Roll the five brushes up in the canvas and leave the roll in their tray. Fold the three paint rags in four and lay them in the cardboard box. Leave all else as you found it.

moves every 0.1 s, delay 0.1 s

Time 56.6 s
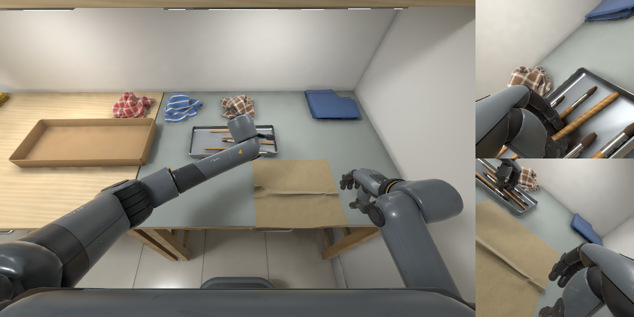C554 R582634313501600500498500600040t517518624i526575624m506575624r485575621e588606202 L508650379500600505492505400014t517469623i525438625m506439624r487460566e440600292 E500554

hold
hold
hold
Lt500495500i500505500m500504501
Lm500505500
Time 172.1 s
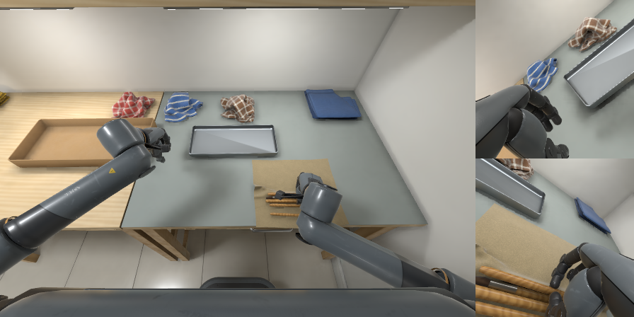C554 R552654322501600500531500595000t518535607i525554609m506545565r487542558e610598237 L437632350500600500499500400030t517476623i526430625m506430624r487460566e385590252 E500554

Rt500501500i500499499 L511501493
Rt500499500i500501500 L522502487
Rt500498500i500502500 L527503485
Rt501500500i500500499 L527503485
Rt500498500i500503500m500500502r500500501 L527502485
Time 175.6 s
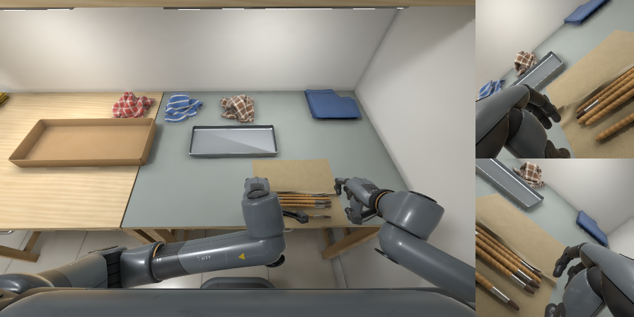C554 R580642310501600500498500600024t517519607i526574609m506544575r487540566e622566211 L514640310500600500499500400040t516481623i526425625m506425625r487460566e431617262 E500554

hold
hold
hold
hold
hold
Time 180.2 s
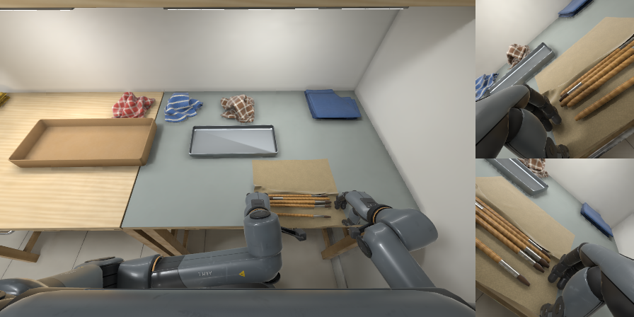C554 R583654306501600500498500600032t517523624i526571625m506571625r487540567e592597193 L515651304500600500499500400031t517477624i526429625m506429624r487460567e430618257 E500554

Lt500502500
hold
hold
R501501501t500503499i500497499m500498499 L500502500t500497500i500501500m500501500
R501501502t501510498i500494499m500495499r500500498 L500502501t501491498i500504499m500503499r500500499
R501501503t501517496i499491498m500492498r500500497 L500502502t501485496i499507498m500506498r500500497
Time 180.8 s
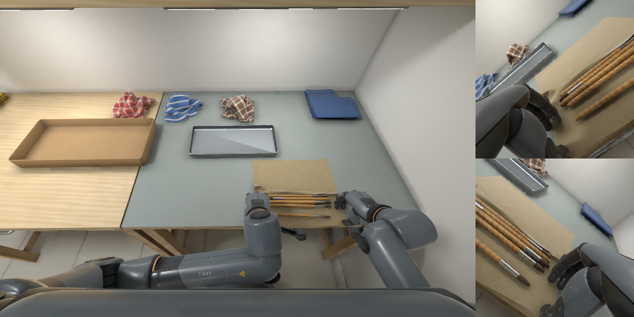C554 R584654306501600500498500600032t517522623i526571625m506571624r487540567e588600193 L516651304500600500499500400032t517477624i526429625m506429624r487460567e430618257 E500554

R500500503t501518495i499492498m500492497r500500497 L500502503t502479494i499510498m500509497
R500500503t501513497i499493499m500493498r500500497 L499501503r500500497
R500499502t500505500i500497500m500497500r500500497 L499501502t501492498i500506499m500505499r500500497
R500500502t499488505i500504502m500504503r500500503 Lt500496499i500505499m500503500r500500497
R500500502t499490503i500504501m500503502 L500500502t500497500i500504499m500503500r500500497
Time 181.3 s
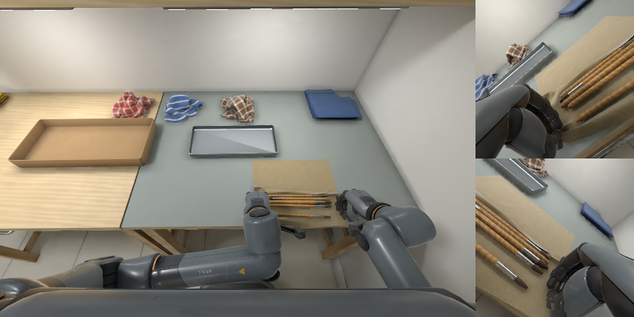C554 R584654308501600500498500600001t518542619i525559623m506560622r487540562e589600194 L515652305500600500499500400001t519456618i525439623m506439621r487460562e430618257 E500554

R500500502t500500501i500499500m500498500r500500501 L500500502t500497500i500504500m500503500r500500497
R500500502t500499501i500498501m500497501r500500501 L500500502t500497500i500503500m500503500
R500500502t500504500i500499500m500499500 L500500502t500496499i500504500m500504500r500499498
R500500502t501511497i500495499m500496499r500500498 L500501503t500495498i500505499
R500500503t502518493i499492497m500492496 L500501503t501494498m500503499r500499499
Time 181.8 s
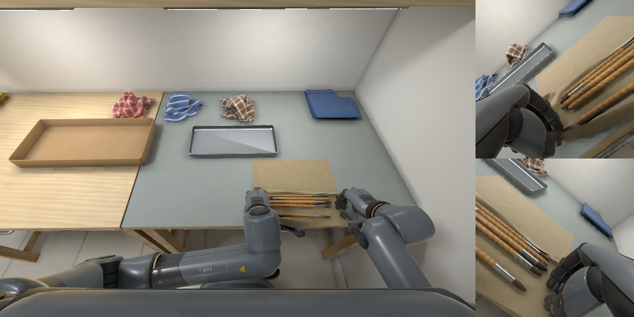C554 R584654309501600500498500600009t517535623i525560624m506561624r487540566e589601195 L515652306500600500499500400000t518454619i524443623m506443622r487460558e430618258 E500554

Rt501514495m500493497r500500497 L500501503t501493498i500505499m500503499r500499499
R500500502m500495498r500500497 L500501503r500499499e499498505
R500501502t499492504i500500501m500501503r500500504 L500501503m500502500r500499499
R499501503t499493504 Lt501492497i500506498m500502499
Rt499495503i500499501m500500502r500500504 L500502503m500503499
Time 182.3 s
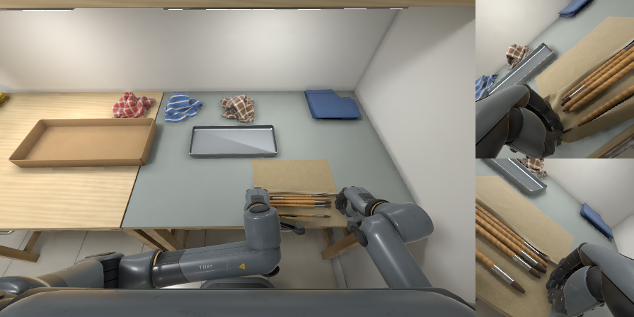C554 R584654310501600500498500600000t517545620i524557623m506555622r487540563e589602197 L516652308500600500499500400000t517454620i524444623m506446621r486458557e430618260 E500554

Rt500501501i500498501m500497501 Lt502491497
Rt500502501i500497501m500496501
R500501501t500503500i500496500m500495500
Rt500504501i499494500m500494500 Li500506498
Rt500504500i499494499 Lt502491496
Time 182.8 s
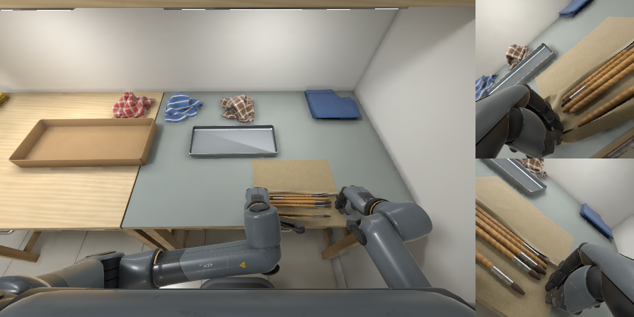C554 R584654311501600501498499600000t517542624i524555625m506552625r487540567e589602197 L516652308500600500499500400000t517454620i524445623m506447621r486457556e430618260 E500554

Rm500498499
Rt502513496i499492497m500493497r500500499
Rt503522492i499489496m500490495r500500497
Rt504526490i499488495m500489494
Rr500500497
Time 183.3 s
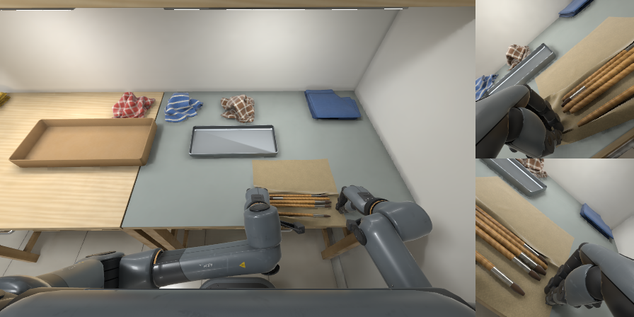C554 R584654311501600501498499600000t516542625i524550625m506548625r487540566e589602197 L516652308500600500499500400000t517454620i524445623m506447621r486457556e430618260 E500554

R501501501r500500497 L499501501
R501498501r500500497 L499498502
R501494502r500500497 L499495502
R500492502r500500497 L500492502
R500491502 L499491501m500502500
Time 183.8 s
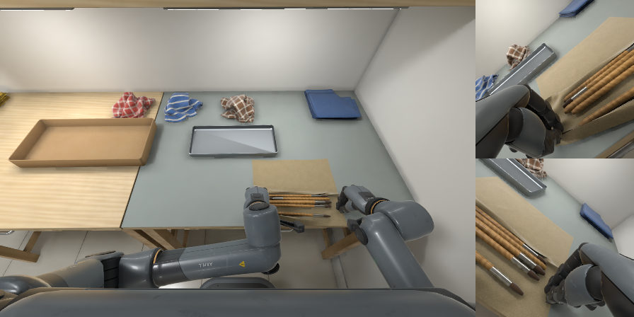C554 R584653310501600500498500600000t516543625i524551625m506547625r487540561e590602197 L515651308500600500499500400000t517452620i524445623m506448621r486457556e430618260 E500554

R500491502r500501498 L499492501
R500492502t501500499i500500499m500504500r500502499 L500493502t502492497
Rt501499499r500501503 Lt500509504i500499501m500497503r500502510
Rr500499505 Lt500506504i500502501m500500503
Rt501503498i500497499m500499499r500499506 Lt500504503m500501502
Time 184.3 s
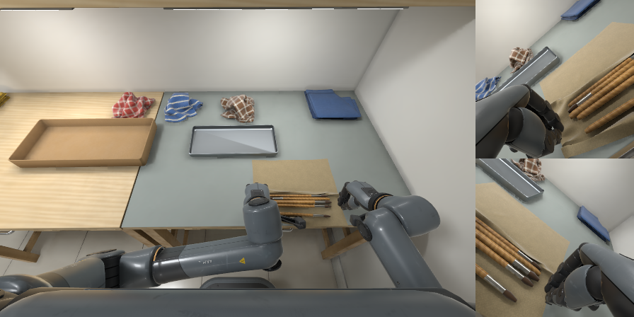C554 R584649311501600500498500600000t517542624i524553625m506550624r487542559e591602198 L515647309500600500499500400000t517454620i524444624m506447623r487458559e431618260 E500554

Rt502515494i499492497m500494497r500500502 L500499500i500505500m500503500r500500503
Rt502519493i499490496m500492496r500501498 Lt500495499i500503499m500503499r500500501
R501500501t503520492i499489496r500500497 Lt501487495i499507497m500507497r500500497
R501500502t503516494i499491497m500494497r500500497 L500500502t502480492i499510496m500510495r500500497 B498500500
R500499505t502512496i499493497m500496498r500500497 L500500505i499510496r500500497 B495500500
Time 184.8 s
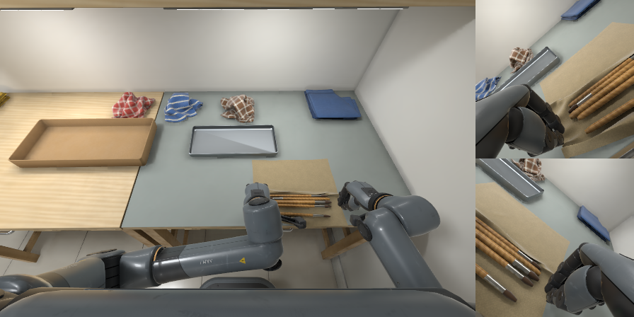C554 R584649312501600500498500600000t516544623i524552625m506549624r487541561e591602198 L515647309500600500499500400000t517457623i524447624m506449624r487460566e431618261 E500554

R500499507t502510497i499494498m500497499r500501498 L500500507r500500497 B493500500
R499499509t502509497 L499500509t503484493m500507496 B490500501
R499500512t501507497i500495498m500498499r500500501 L499500512r500500497 B488500501
R499500514t501504498i500496498m500499499r500499503 L499500513r500500497 B487500502
R499500515t501507498i500495498m500498499r500499503 L500499514 B486500502
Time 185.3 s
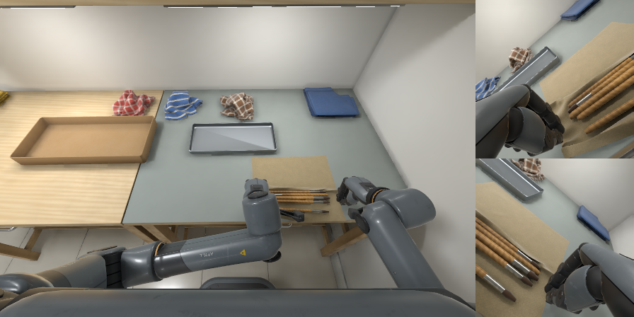C554 R584649316501600500498500600000t516543624i524552625m506550624r487542559e592604203 L515647314500600500499500400000t517455623i524447625m506450624r487459561e431617262 E500554

R499500515t502515495i499492497m500495497r500500501 L500500515t503483493m500508496r500499498 B485500502
R500500514t502516494i499491497m500494497r500501498 L500500515r500499498 B485500501
R501499514t502510497i499494498m500497499 L500500514 B485500501
R501500513t501507497i500495498r500500499 L500500513t502485493i499509496m500507496r500499499e501497509 B486500501
R500500512t501506498m500498499r500500501 L500500512t502485494 B487500501
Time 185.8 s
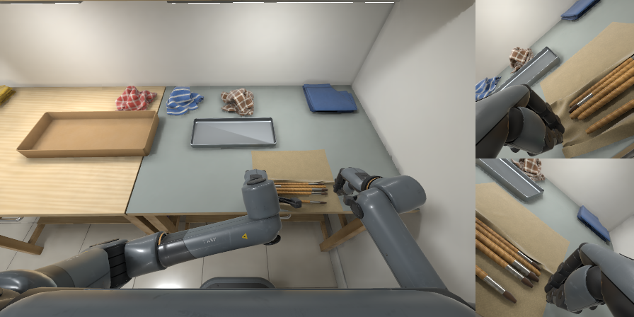C554 R584649324501600500498500600000t516544623i524553625m506550624r487542560e594607211 L515647322500600500499500400000t517455623i524447625m506451624r487459557e433616266 E500554

R500500510t501506498i500496498r500499502 L500500511t502484493 B489500500
R500500508t502510497i499494498m500497498 L501500508t503483493i499510496 B492500500
R500500505t502511496i499493498m500496498 L500500505 B495500499
R500500503r500500499 L500500503 B497500499
R501500501t501507498i500495498m500498499 L501500502
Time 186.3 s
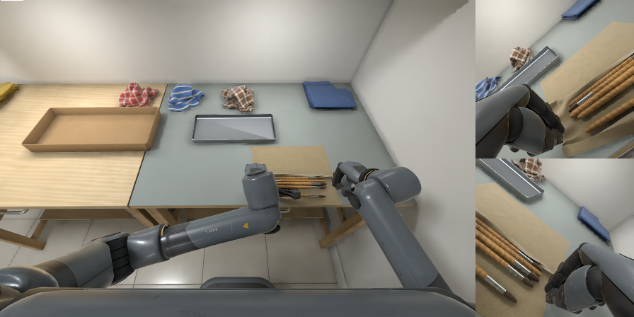C554 R584648329501600500498500600000t516543623i524553625m506550624r487541561e594608216 L515647327500600500499500400000t517455623i524447624m506451624r487458557e433615269 E500554

Rr500501500 Lr500499499
Rr500500501
Rt501506498
Rm500498499
Rr500500501
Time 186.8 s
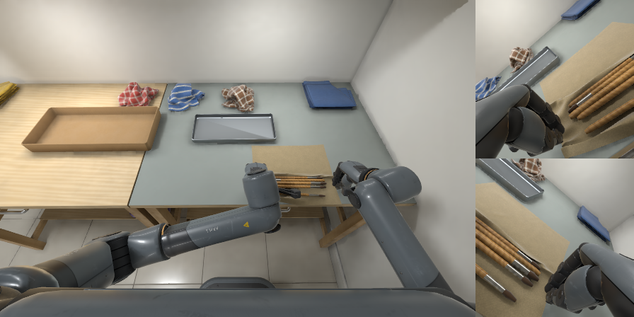C554 R584648329501600500498500600000t516543624i524553625m506550624r487541561e594608216 L515647327500600500499500400000t517455623i524447624m506451624r486457556e433615269 E500554

Rt501508497
R499500500i500495498m500497499r500501500 L499500500
Rt501509497i500494498m500497498r500500499
Rt502510497
Rr500500499
Rt501509497
Rt501507497i500494498m500498499
Rt501506498
Rt501508497m500497499
Rt502510496i499493497m500496498
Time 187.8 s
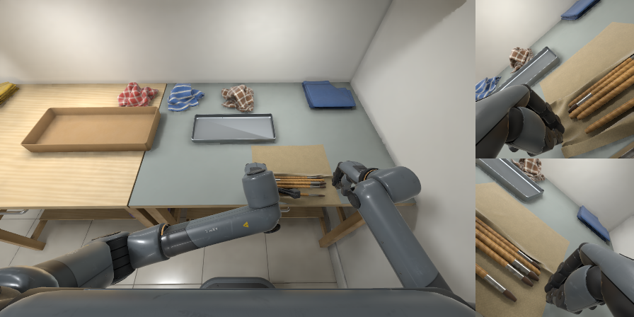C554 R584648329501600500498500600000t516544623i524552625m506550624r487542560e594608216 L515647327500600500499500400000t517455623i524447624m506451624r486457556e433615269 E500554

Rt502509497i499494498
Rt502510496
Rt502512496i499493497m500496498r500500499
Rt502511496
hold
Rt502512496
Rt502512495i499492497m500495497r500500499
Rm500495497
Rt502511496m500496498
Rt502515494i499490496m500494497
Rr500501499
Rt502514495i499491497m500495498
hold
Rt502511496i499492497m500496498
Rt501506498i500495498m500498499r500499501
R499500498502500500500 L501500498502500500500t502484493i499510496r500500501
R495501492507500500500t501502499i500498499m500501500r500499503 L504500494507500500500t502491496i500505498m500502498r500502503
R492502485512500500500t501498500i500500499m500503500r500499505 L507501489512500500500t501501500i500500499m500497500r500501505
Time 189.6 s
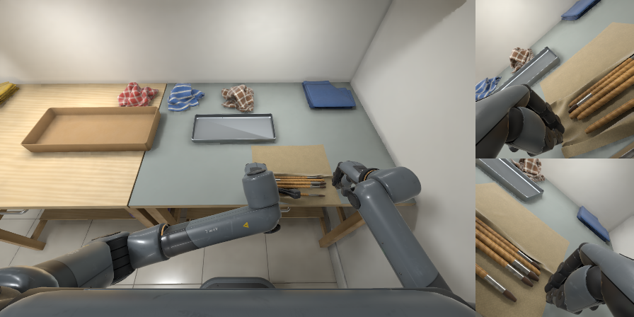C554 R584648329501600501498499600000t516543623i524553625m506550624r487542559e594608215 L515647327500600501499501400000t517455623i524447624m506451624r486457556e433615268 E500554

R490501482514500500500t500490500i501507499m500510500r500499506 L507501486514500500500t500510501i501493500m500490501r500502507
R490501482514500500500t500496501i500502500m500505501r500499505 L507501485514500500500t500507501i500497500m500494501
R490501484514500500500t500492500i501507500m500508500 L508501487514500500500t500510501i501493501m500491501r500501505
R491502484514500500500t500496500i500503500m500503500 L508502487514500500500t500504500i500498500m500497500
R490503484514500500500t500491500i501508500m500508500 L508502487514500500500t500507500i501494500m500493500r500500502
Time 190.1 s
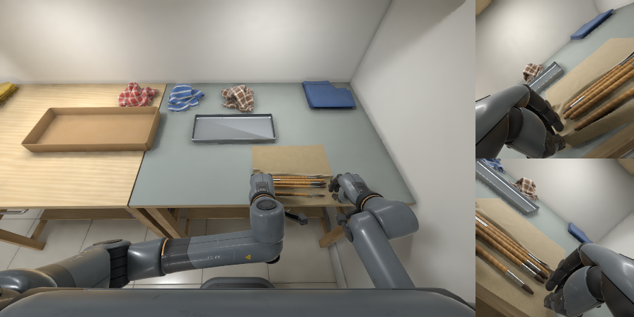C554 R579649322501597525498475597005t517536624i524557625m506558625r487540566e582606197 L519647321500597525499525403006t517464624i525441625m506442625r487459564e433616265 E500554

R490503483514500500500t500498500i500502500m500502500 L508502487514500500500t500503500i500498500m500498500e503501499
R490503484514500500500t500494500i501506500m500506500 L508502487514500500500t500507500i501493500m500494500e504501500
R492504486513500500500t500498500i500503500m500502500 L507504489512500500500e505501499
R496506492t500496500i500505500m500504500 L504507494
R499508497i500502500 L502509498502500500500i500499500
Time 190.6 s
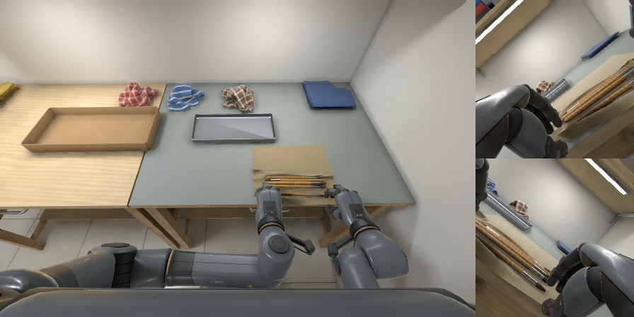C554 R574650314501587549498451587020t517528624i525565624m506565624r487540566e565601183 L523648315500587549499549413023t517473624i525434624m506434625r487459566e435617264 E500554

R500509500 L500510500
R500508501 L500510501
L499508500
R500501500 L500506499
L500506500
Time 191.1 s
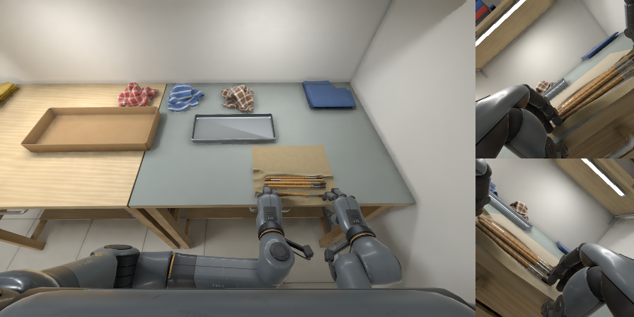C554 R574653313501587550498450587024t517526624i525567624m506567624r487540566e564601183 L524653314500586550499550414025t517474624i525432624m506433625r487459566e435617263 E500554

L500505500t500499500i500501500m500501500
L500502498
L499501496i500499500m500501500
L500501496t500494499i500502500m500504499
L500501496t500498500m500504499
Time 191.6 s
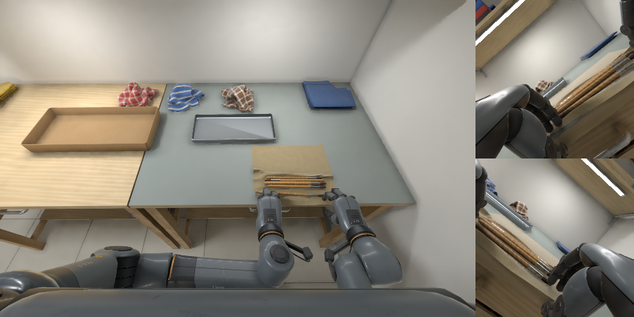C554 R574653313501587550498450587024t517526624i525567624m506567624r487540566e564601183 L524655313500586551499551414025t517473624i525433625m506431625r487459566e436618262 E500554

L500501495t501494498i500503499m500505498
L499500495t500502500i500501500m500502499
L499500495t500498500i500501500m500503499
R500501500t500501500i500499500m500499500 L500499497t501490498i500506499m500507498r500500498
R500503500 L500496499t502477492i499512496m500512495r500500497
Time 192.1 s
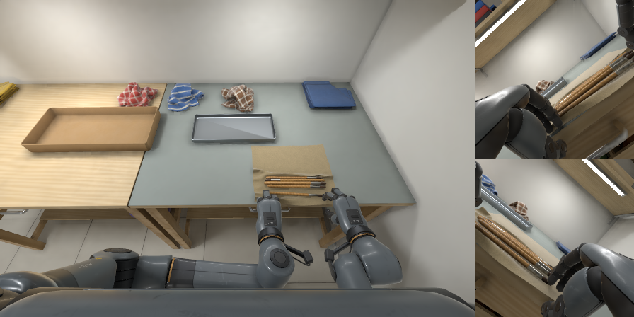C554 R574653313501587550498450587024t517526624i525567624m506567624r487540566e564601183 L524655311500586551499551414020t517470623i525435624m506433624r487459566e435618261 E500554

R500504501t500499500i500501500m500501500 L500494501t500505501i500498500m500500501r500500501
R500503502t500499500i500501500m500501500 L500496503m500495502
R499502503t500497500i500502500m500502500 L500500504t499518504i501491502m500492502
R499501503t500498500 L500501504m500496500
R499501503t500497500i500503500m500503500 L500501503t500505500i500497500m500497500
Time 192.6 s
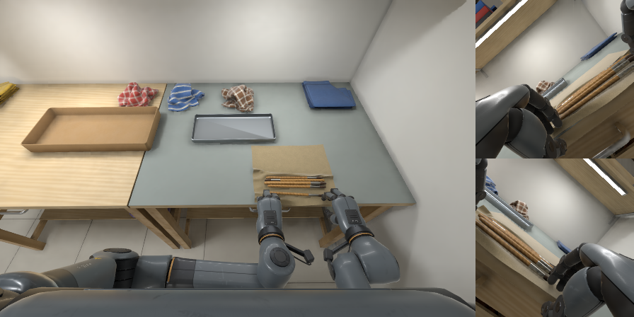C554 R574655314501587550498450587026t516526624i525568624m506568624r487540566e563602184 L524653312500586550499550414019t517470623i525435624m506434624r487459567e435618261 E500554

R499501503 L500501503i500498500
R499501503t500497500i500503500m500503500 L500501503t500504500i500496500m500497500
R498501503 L500501503
R498501503t500497500i500503500m500503500 L500501503t500504500i500496500m500496500
R498501503 L500501503
